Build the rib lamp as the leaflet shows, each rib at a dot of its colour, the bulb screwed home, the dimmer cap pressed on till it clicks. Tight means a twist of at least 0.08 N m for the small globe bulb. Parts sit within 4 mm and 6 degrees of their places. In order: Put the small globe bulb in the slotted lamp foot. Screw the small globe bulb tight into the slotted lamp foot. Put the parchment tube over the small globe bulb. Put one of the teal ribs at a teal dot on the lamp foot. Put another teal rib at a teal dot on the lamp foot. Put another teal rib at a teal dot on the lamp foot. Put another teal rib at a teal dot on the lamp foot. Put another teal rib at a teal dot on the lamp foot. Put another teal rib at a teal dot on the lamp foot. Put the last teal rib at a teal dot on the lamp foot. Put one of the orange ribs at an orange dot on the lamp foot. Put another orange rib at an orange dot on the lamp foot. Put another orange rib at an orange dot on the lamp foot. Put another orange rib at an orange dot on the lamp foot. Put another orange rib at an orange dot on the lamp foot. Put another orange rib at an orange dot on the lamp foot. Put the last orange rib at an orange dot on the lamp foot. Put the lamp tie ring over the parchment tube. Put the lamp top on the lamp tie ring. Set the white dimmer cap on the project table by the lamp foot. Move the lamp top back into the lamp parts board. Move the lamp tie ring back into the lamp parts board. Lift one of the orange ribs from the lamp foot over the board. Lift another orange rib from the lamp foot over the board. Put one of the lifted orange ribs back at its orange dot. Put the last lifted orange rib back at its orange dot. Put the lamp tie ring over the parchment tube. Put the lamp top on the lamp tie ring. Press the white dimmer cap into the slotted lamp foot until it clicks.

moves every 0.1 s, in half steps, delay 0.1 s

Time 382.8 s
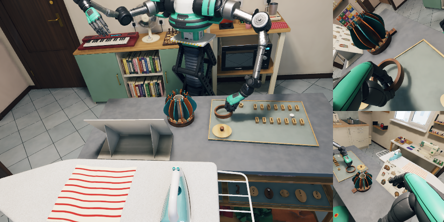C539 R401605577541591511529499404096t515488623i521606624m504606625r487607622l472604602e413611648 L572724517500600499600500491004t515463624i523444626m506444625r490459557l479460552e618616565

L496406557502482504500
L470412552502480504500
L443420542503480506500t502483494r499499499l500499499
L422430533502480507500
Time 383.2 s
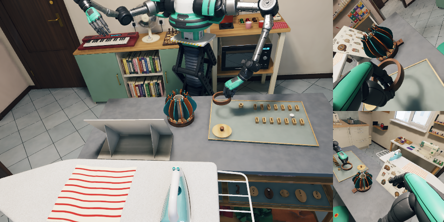C539 R401605578541591511529499404096t515488623i521606624m504606625r487607622l472604602e413611648 L567706527497600499600503504004t515463624i523444626m506444625r490459557l478459551e627602575

L412436526500480506500
L407442522500480506500
L404446519500480506500
L407456514502480504500
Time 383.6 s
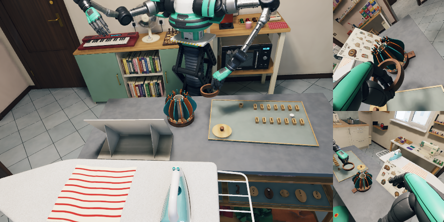C539 R401605577541591511529499404096t515488623i521606624m504606625r487607622l472604602e413611648 L548694532494600498598506518004t515463624i523444626m506444625r490458556l478458551e626596576

L405464509502484504500
L404472505502486504500
L402476501500486506500e475540462
L401482497499486504500
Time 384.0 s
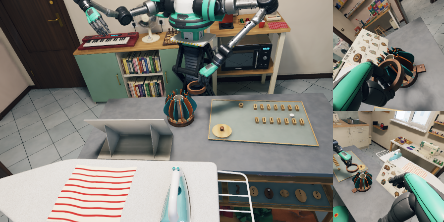C539 R401605577541591511529499404096t515488623i521606624m504606625r487607622l472604602e413611648 L528688533492600498596508528004t515463624i523444626m506444625r490458556l478458551e622600569

L396488490497486503500
L396490484497488503500
L410494484497490503500
L435496490497494503500
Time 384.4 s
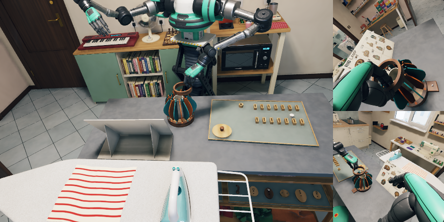C539 R401605577541591511529499404096t515488623i521606624m504606625r487607622l472604602e413611648 L508687530491600497593510537004t515463624i523444626m506444625r490458556l478458551e615624563

L467498497
hold
hold
hold
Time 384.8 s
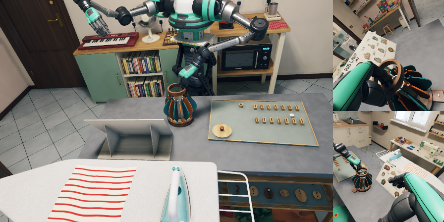C539 R401605577541591511529499404096t515488623i521606624m504606625r487607622l472604602e413611648 L504687530490599496592511538004t515463624i523444626m506444625r490458556l478458551e612629563

hold
L501500499500498500500
hold
hold
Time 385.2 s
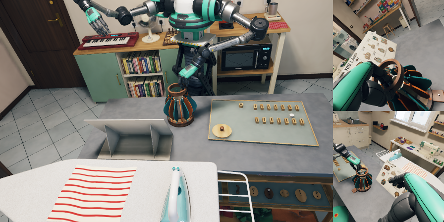C539 R401605577541591511529499404096t515488623i521606624m504606625r487607622l472604602e413611648 L504687530490599496592511538004t515463624i523444626m506444625r490458556l478458551e612629563

L501500501
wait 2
L501510499
L503522500501500501500
L503528500
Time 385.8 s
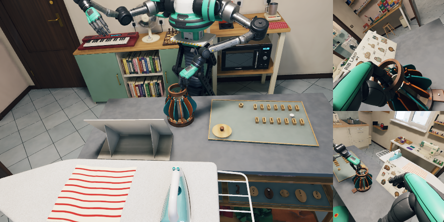C539 R401605577541591511529499404096t515488623i521606624m504606625r487607622l472604602e413611648 L505689530490599496592511539004t515463624i523444626m506444625r490458556l478458551e612630563

L501528501501500501500
L501528501
L500526500
L500514500
